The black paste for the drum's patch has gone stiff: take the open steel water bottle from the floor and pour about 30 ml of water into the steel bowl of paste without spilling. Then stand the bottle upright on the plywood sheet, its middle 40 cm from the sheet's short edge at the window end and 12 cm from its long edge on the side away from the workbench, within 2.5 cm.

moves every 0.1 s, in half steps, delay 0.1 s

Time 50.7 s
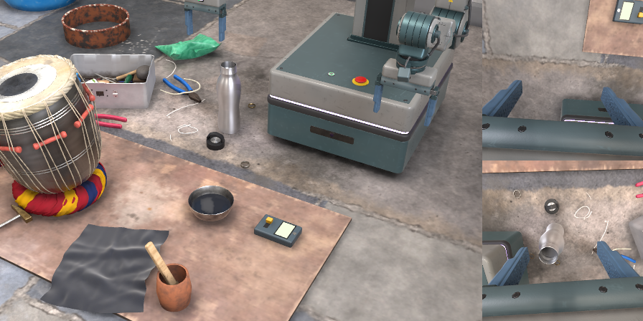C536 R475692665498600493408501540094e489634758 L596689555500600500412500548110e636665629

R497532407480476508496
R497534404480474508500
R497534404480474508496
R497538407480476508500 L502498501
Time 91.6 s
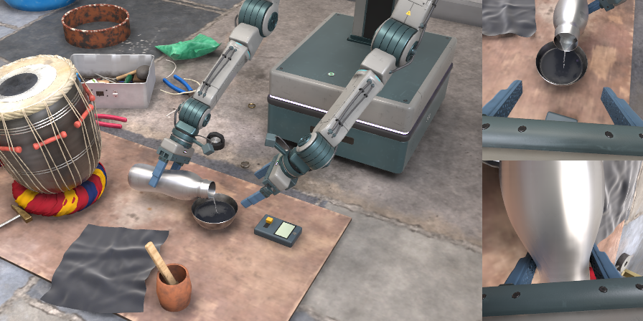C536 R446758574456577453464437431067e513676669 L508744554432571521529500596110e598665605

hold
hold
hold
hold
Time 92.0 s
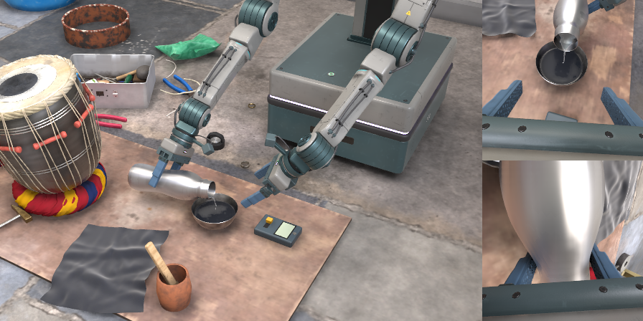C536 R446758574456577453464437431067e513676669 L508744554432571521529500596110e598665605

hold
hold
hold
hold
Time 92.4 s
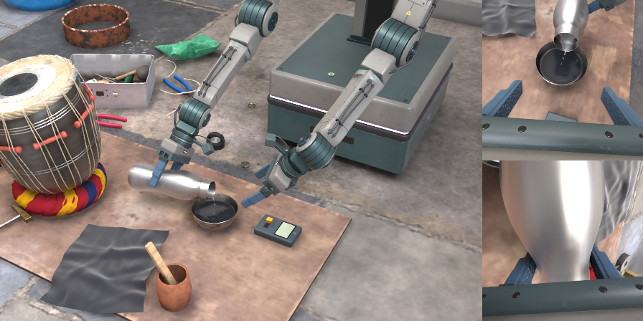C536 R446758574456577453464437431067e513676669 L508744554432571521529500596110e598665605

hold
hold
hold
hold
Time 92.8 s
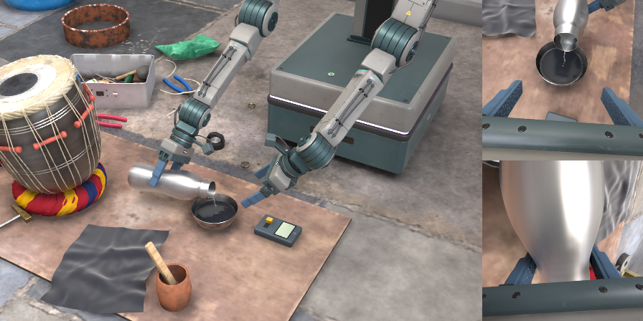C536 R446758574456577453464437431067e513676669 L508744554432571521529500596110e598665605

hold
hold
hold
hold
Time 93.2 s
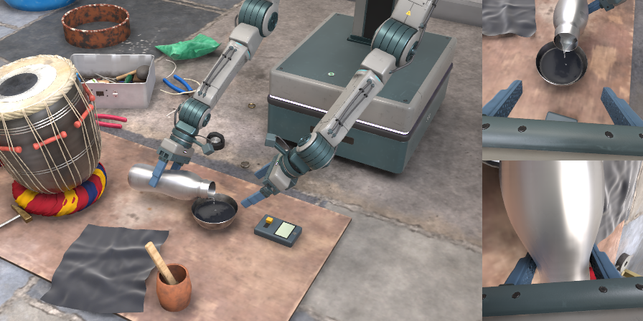C536 R446758574456577453464437431067e513676669 L508744554432571521529500596110e598665605

hold
hold
hold
hold
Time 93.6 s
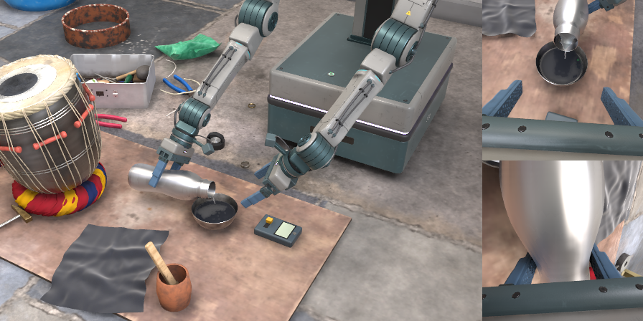C536 R446758574456577453464437431067e513676669 L508744554432571521529500596110e598665605

hold
hold
hold
hold
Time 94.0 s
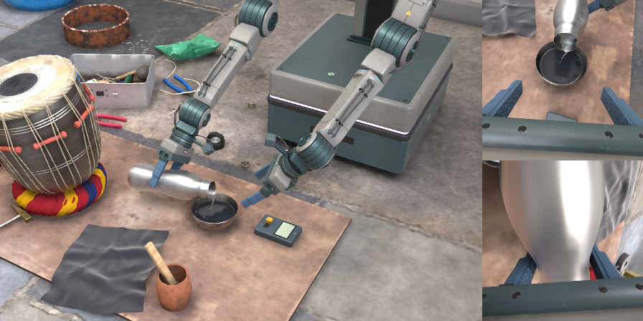C536 R446758574456577453464437431067e513676669 L508744554432571521529500596110e598665605

hold
hold
hold
hold
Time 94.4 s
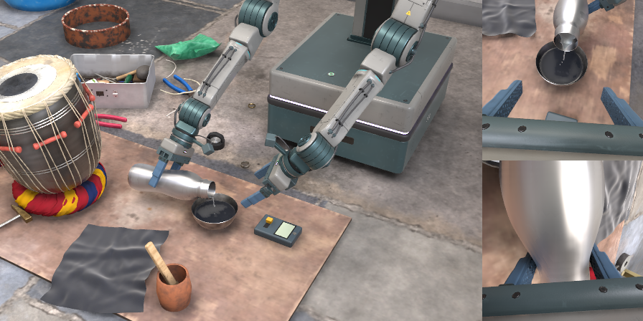C536 R446758574456577453464437431067e513676669 L508744554432571521529500596110e598665605

hold
hold
hold
hold
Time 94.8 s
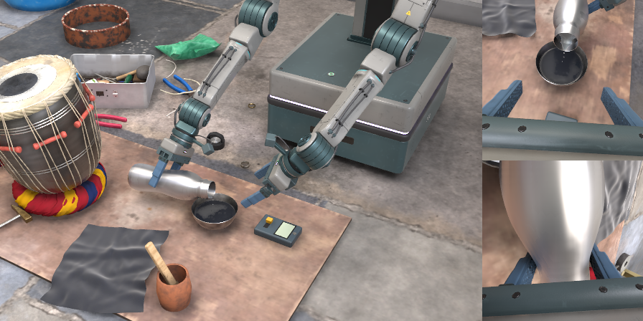C536 R446758574456577453464437431067e513676669 L508744554432571521529500596110e598665605

hold
hold
R501492498
hold
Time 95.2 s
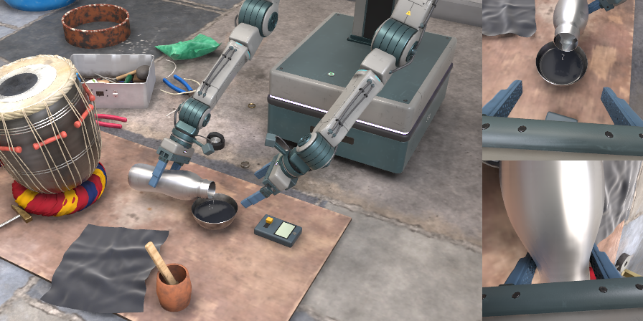C536 R446758574456577453464437431067e513676669 L508744554432571521529500596110e598665605

hold
hold
hold
hold
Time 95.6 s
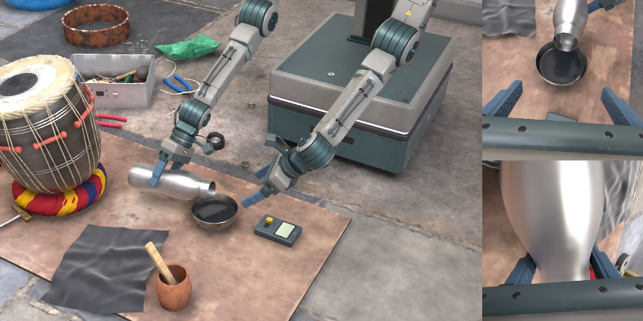C536 R446758574456577453464437431067e513676669 L508744554432571521529500596110e598665605

R500494500500500503500
hold
R500492500
hold
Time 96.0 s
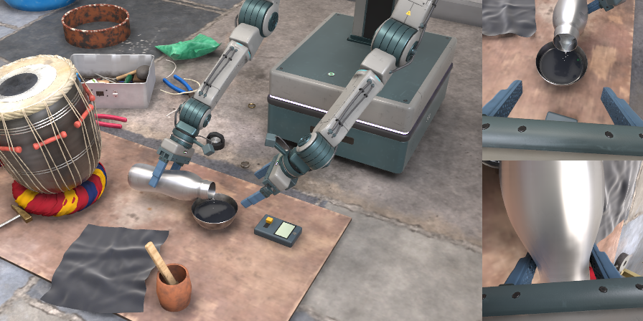C536 R446758574455576454465437430067e514676669 L508744554432571521529500596110e598665605

hold
hold
hold
hold
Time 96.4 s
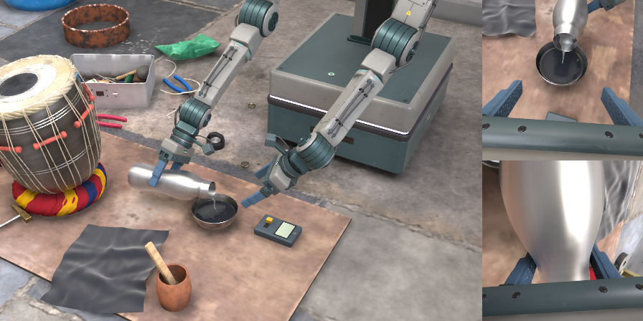C536 R446758574455576454465437430067e514676669 L508744554432571521529500596110e598665605

hold
R502492501
hold
hold
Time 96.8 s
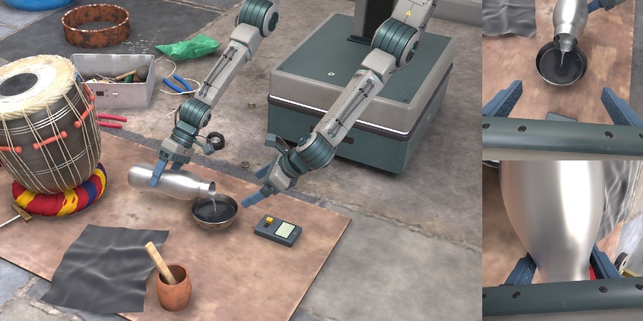C536 R446757574455576454465437430067e514676669 L508744554432571521529500596110e598665605

hold
hold
hold
hold
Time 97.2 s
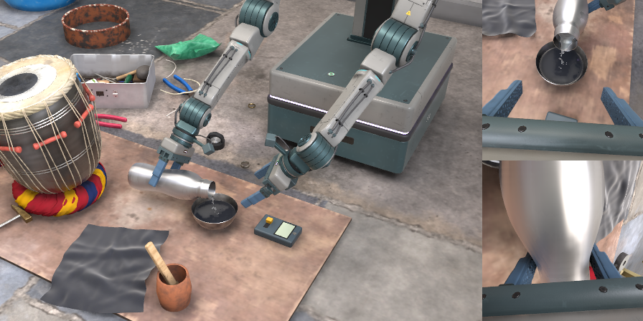C536 R446757574455576454465437430067e514676669 L508744554432571521529500596110e598665605

hold
hold
hold
hold
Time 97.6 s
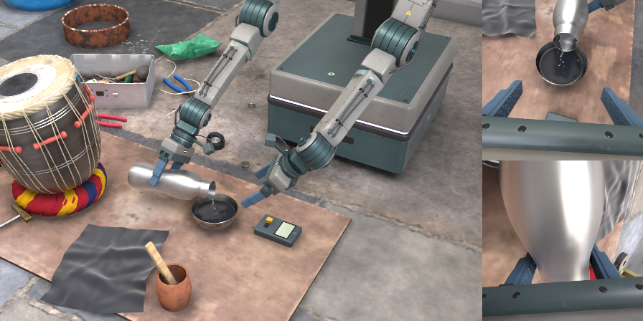C536 R446757574455576454465437430067e514676669 L508744554432571521529500596110e598665605

R500498500498500499500
R500502500498500496500
R500504500496500492500
R500504500495500489500
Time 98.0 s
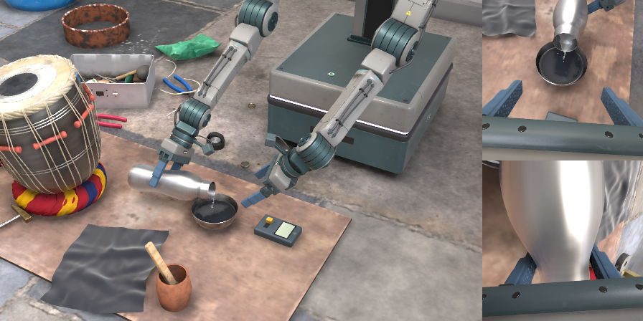C536 R446758574456577453464437431067e513676669 L508744554432571521529500596110e598665605

R502504501495500489500
R502500501495500489500
R503496500495500489500
R501494498496500492500
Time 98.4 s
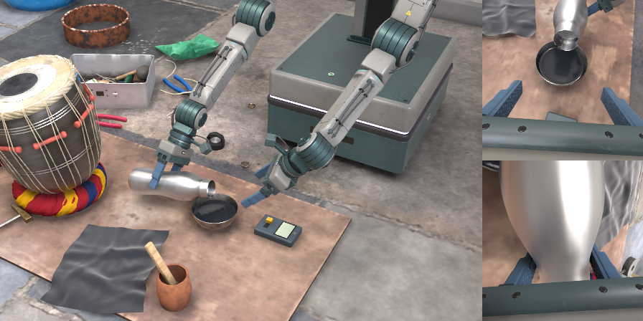C536 R447760574462578451460438433067e511675669 L508744554432571521529500596110e598665605

R501492498497500493500
R502492501498500496500
hold
hold
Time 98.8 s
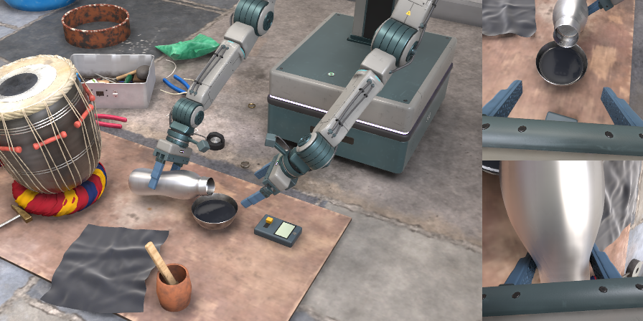C536 R447760574465579450457439434067e510675669 L508744554432571521529500596110e598665605

hold
hold
hold
hold
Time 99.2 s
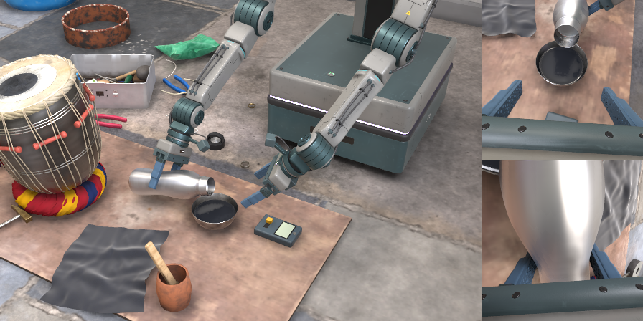C536 R447760574465579450457439434067e510675669 L508744554432571521529500596110e598665605

hold
hold
hold
hold
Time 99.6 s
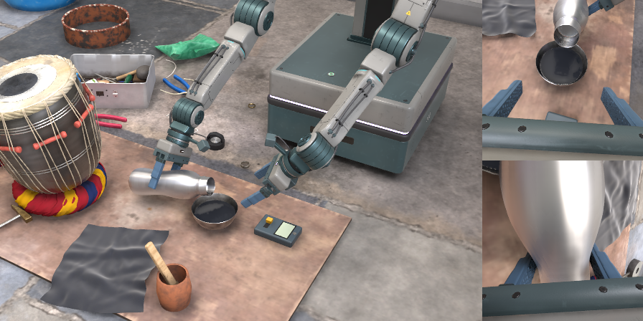C536 R447760574465579450457439434067e510675669 L508744554432571521529500596110e598665605

hold
hold
hold
hold
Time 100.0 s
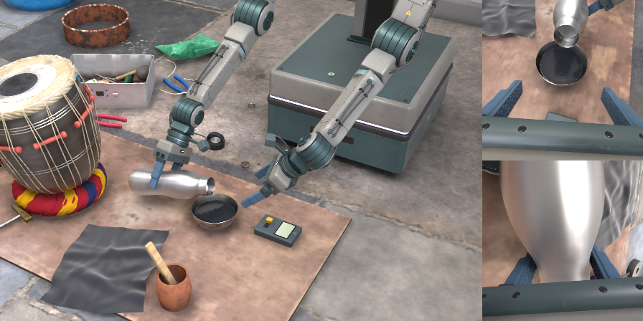C536 R447760574465579450457439434067e510675669 L508744554432571521529500596110e598665605

hold
R500494500498500499500
R502492501
R502490501498500496500
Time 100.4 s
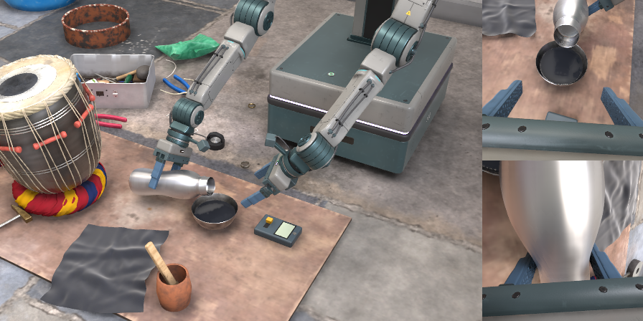C536 R447760574465579449457439434067e510675669 L508744554432571521529500596110e598665605

R503488502497500493500
R503486502496500492500
R505486503497500490500
R507484505495500489500
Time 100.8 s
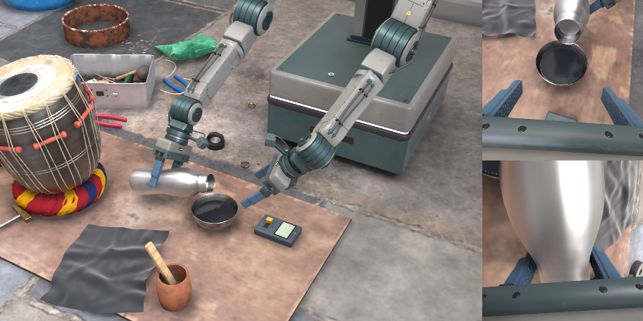C536 R447759574469579448454439435067e510675671 L508744554432571521529500596110e598665605

R509482504495500487500
R511482505492500484500
R514480505491500481500
R513478506491500481500
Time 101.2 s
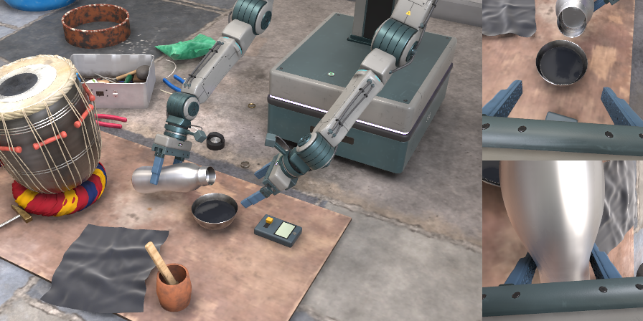C536 R449757575476580445449441437067e509676673 L508744554432571521529500596110e598665605

R513476506491500479500
R513476506491500479500
R514476508491500479500
R514478508491500479500
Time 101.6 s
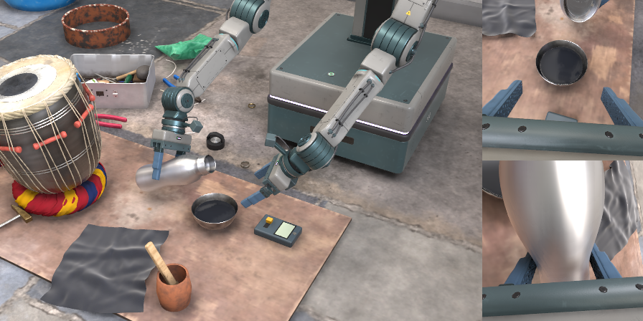C536 R451753576487579441441446440067e507676677 L508744554432571521529500596110e598665605

R514478508491500479500
R514478508491500479500
R517480510491500479500
R517480510491500479500
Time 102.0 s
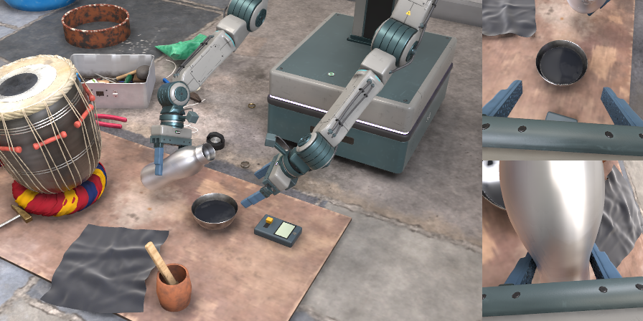C536 R454751577498577436434451443067e505677681 L508744554432571521529500596110e598665605

R517482510491500479500
R517482510491500479500
R519482511491500479500
R519482511491498479500
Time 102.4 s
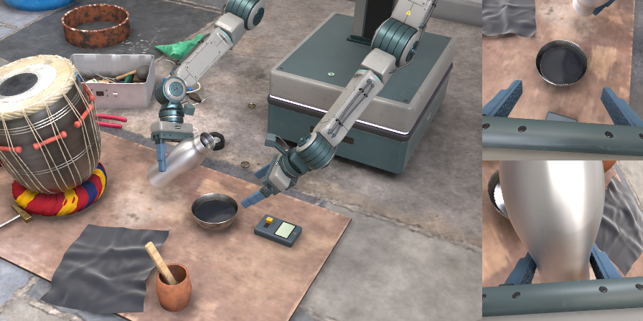C536 R457748579508573432427458446067e504677684 L508744554432571521529500596110e598665605

R519484511491498479500
R518486513491500479500
R522486513489500477500
R522486513489500477500
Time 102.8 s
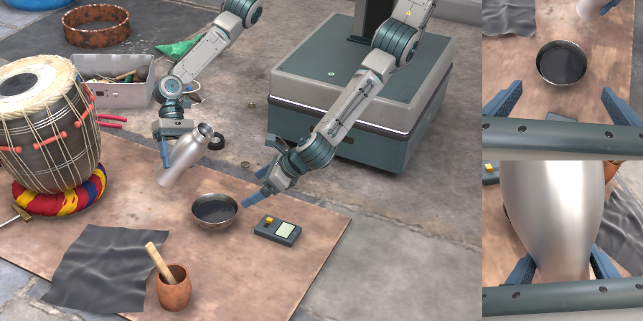C536 R461746581518567428422465448067e502677687 L508744554432571521529500596110e598665605

R522484513489500477500
R522486513490500476500
R524486515490500476500
R526486516489500475500
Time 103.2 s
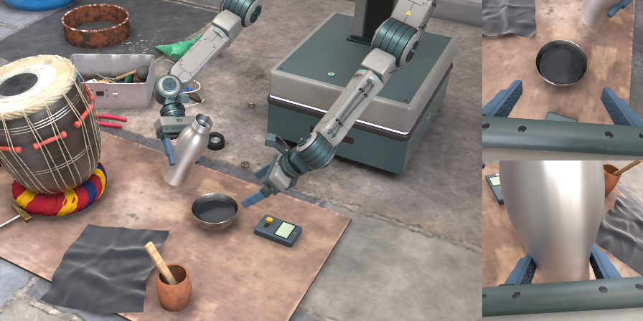C536 R465745583527559424417474450067e502677690 L508744554432571521529500596110e598665605

R528486515489500475500
R528488515490500473500
R528492513489500475500
R526496509489500475500
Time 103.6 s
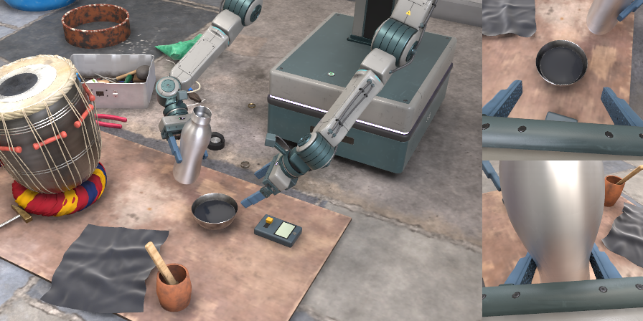C536 R470743586536548420414485452067e502677693 L508744554432571521529500596110e598665605

R525502506489500477500
R523506502492500480500
R521514498493500483500
R518520496495500487500
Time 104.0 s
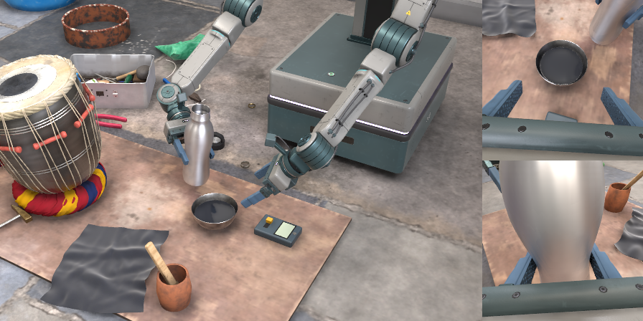C536 R474745587542538417412494453067e502677691 L508744554432571521529500596110e598665605

R515526493495500489500
R510526490497500493500
R508524489499500494500
R505520489498500496500
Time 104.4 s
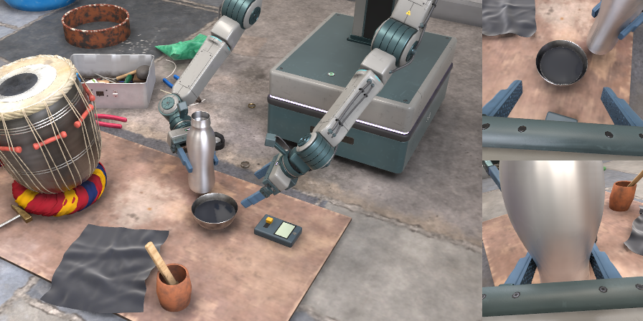C536 R477750585544532416412499453067e501676684 L508744554432571521529500596110e598665605

R506516492
R503510495
R502506497
R501504498
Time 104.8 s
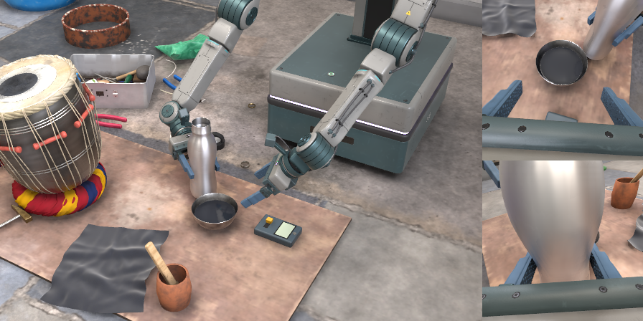C536 R478754584545531416412499453067e499673676 L508744554432571521529500596110e598665605

R503504500
R502502501
R500500500
R499500502
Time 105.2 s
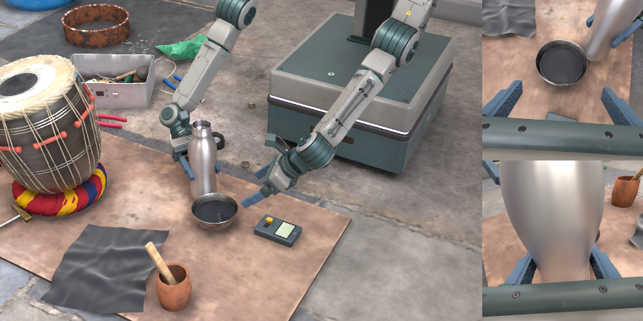C536 R478755584545531416412499453067e498671672 L508744554432571521529500596110e598665605

R500498500498500499500
R502500501
R502500501500500500500
hold
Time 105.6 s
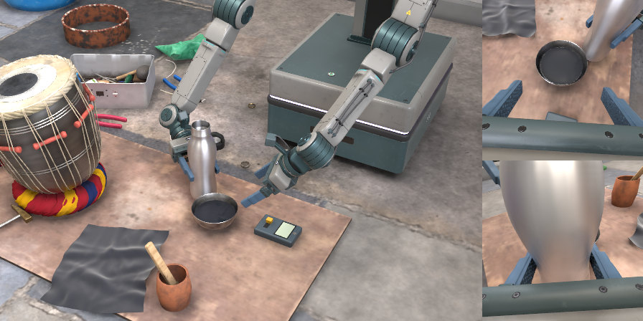C536 R478755584545530416412500453067e496669669 L508743554432571521529500596110e598665605

hold
R502502501500500500514
hold
R502502501502500501513
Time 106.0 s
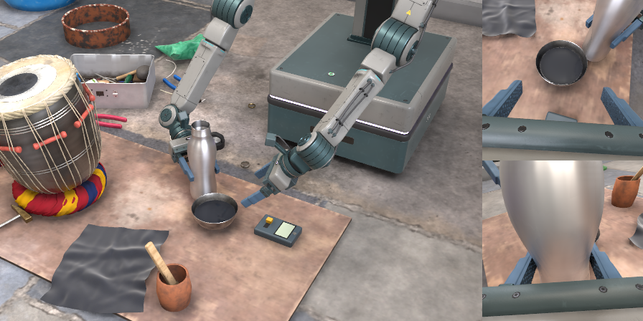C536 R477755584545530416412500453067e495668667 L508743554432571521529500596110e598665605

hold
hold
hold
R502496501500500500517
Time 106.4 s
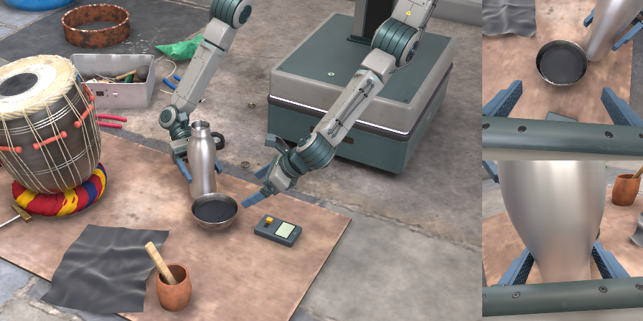C536 R478756583545531416412500452080e494667666 L508744554432571521529500596110e598665605

hold
R502496501
hold
hold
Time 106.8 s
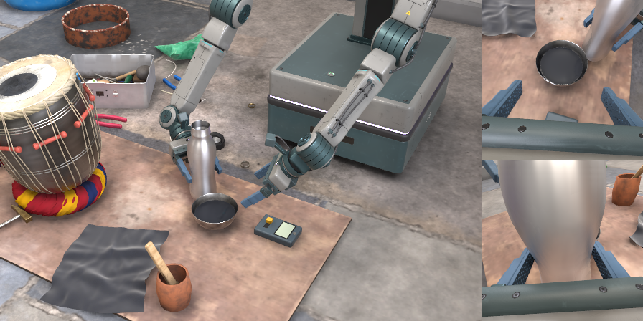C536 R478756584545531416412500452082e494667665 L508744554432571521529500596110e598665605

hold
R502496501500500500513
hold
hold
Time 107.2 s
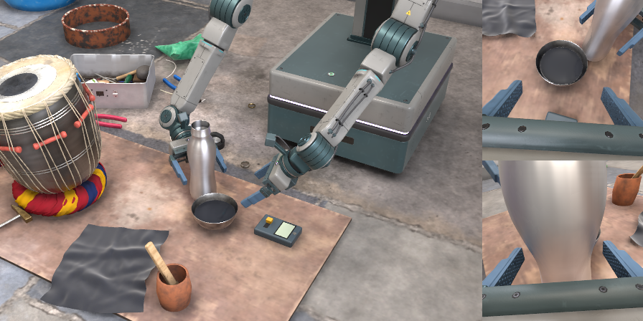C536 R478756584545531416412500452110e494666665 L508744554432571521529500596110e598665605

R500494503e506508512 L503496500
R498492506e509516526 L504494501
R492490514e514524542 L510490500500498500500
R488486521499500502500 L516484499
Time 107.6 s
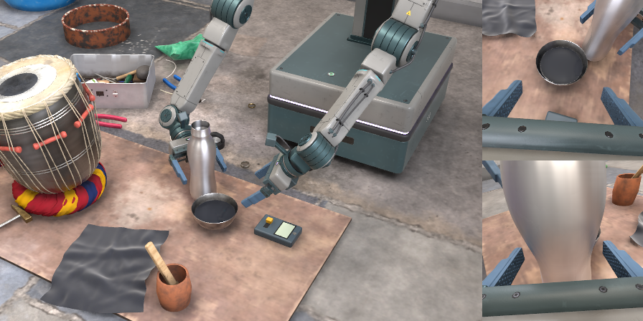C536 R477756584545531416412501452110e495668667 L509743554432571521529500596110e598665605

R485484531 L523478495500496497500
R481480538 L529472494500496497500
R476476544 L535472493500496497500
R474472547498500499500 L537468492500496497500
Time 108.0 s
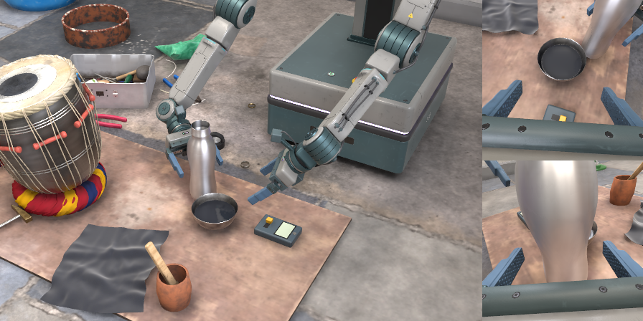C536 R474754590545531416412500452110e497672678 L513740554433572519527499596110e601668610

R474468550 L537468492500496497500
R474466547500500500500 L539468493500494497500
R478464545 L540468492500494497500
R477462543502500501500 L540468492500494497500
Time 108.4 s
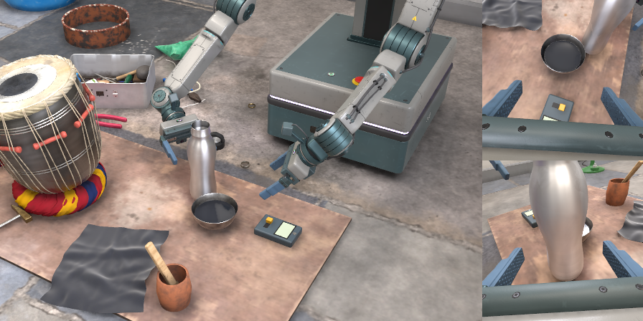C536 R470749598545531416412500452110e497675690 L520734552434573517523499597110e606672614

R479458539503500502500 L540466492
R481454538505500503500 L539466493500496497500
R482452536507500505500 L542466493500496497500
R481450533507500505500 L540466492500494497500
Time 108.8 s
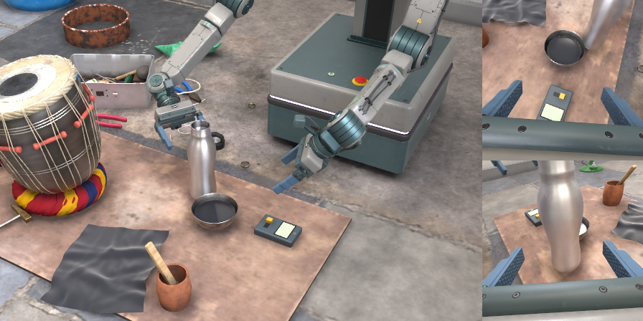C536 R466741605545534417412500452110e496675703 L527729551435574514520499598110e611675618

R484448530508500506500 L540468492
R486446527509500504500 L539468493500496497500
R487446525508500503500 L537470492500496497500
R488448523508500503500 L533472492500496497500
